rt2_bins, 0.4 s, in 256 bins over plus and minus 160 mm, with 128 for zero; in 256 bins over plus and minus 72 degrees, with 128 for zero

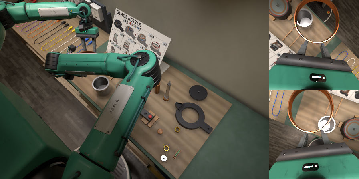R 395 231 217, 36 20 -91, 48 -88 0, 46. L 542 318 219, -35 -22 -91, -52 85 0, 47. Base. Camera 217 -350 916, 35 37 -86, 66 -75 -6

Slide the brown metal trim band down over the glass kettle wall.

0 133 94 128 128 128 134 149 130 102 128 128 128 134 147 128 128 128
